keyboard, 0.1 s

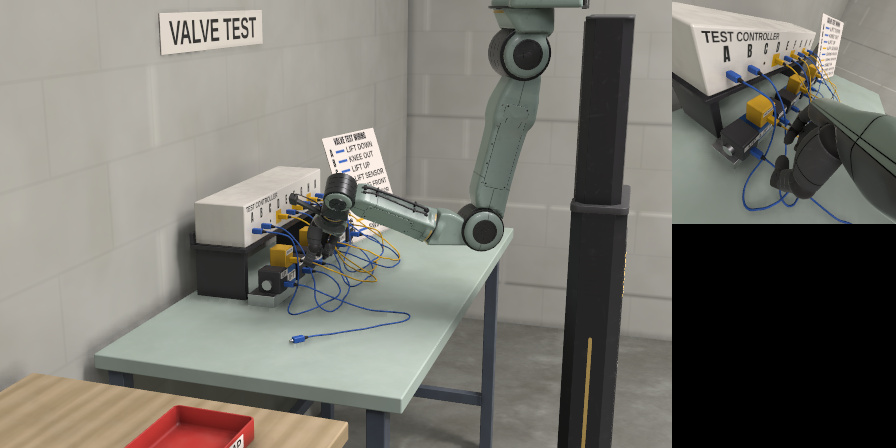R -74 633 2127, -33 94 5, 12 -1 99, 11, tips 22 35 129, 23 78 130, 8 53 90, -13 48 79. Base. Camera 748, 0 24 97, 100 1 0

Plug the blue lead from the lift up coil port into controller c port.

> a1 f12 s21 q5 j1
